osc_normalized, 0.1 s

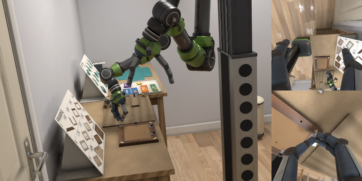R 492 -50 861, 0 -1 -100, 68 -73 1, 4, tips 0 -11 145, 12 7 145, -12 11 146. L 358 497 1192, 2 2 -100, 99 -14 2, 126, tips 0 75 145, 12 -74 147, -12 -74 147. Base. Camera 447 1669 1502, -3 -96 -28, -99 6 -11

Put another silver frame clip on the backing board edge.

[0.014, 0.066, -0.005, -0.002, -0.013, -0.094, 1.00, 0.000, 0.000, 0.000, 0.000, 0.000, 0.000, 0.000, 0.000, 0.000, 0.000, 0.002, -0.001, 0.000, 0.000, 0.000, -1.00, 0.000, 0.000, 0.000, 0.000, 0.000, 0.000, 0.000, 0.000, 0.000, 0.000, 0.000, 0.000]
